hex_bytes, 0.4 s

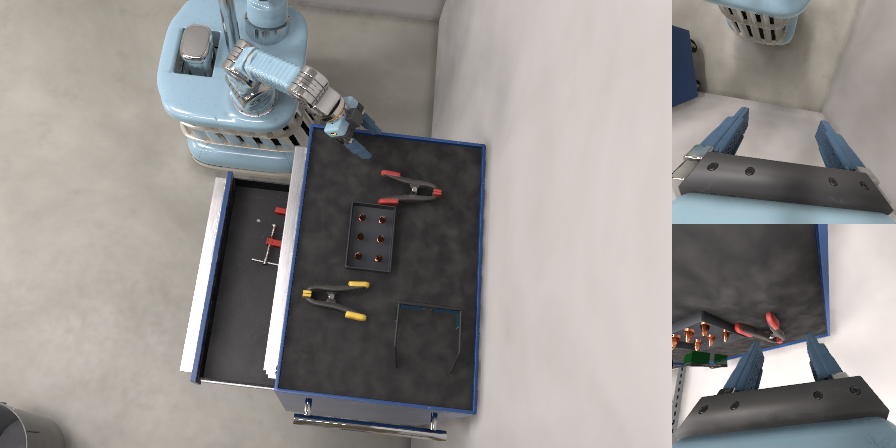R 141 1407 699, 67 69 -25, 36 -1 93, 60. L 206 1562 1436, 0 100 0, 11 0 99, 94. Camera 1893, 4 94 33, 100 -4 0

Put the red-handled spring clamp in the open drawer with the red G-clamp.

7EA7678268337BA80B5C9800800800800800800000
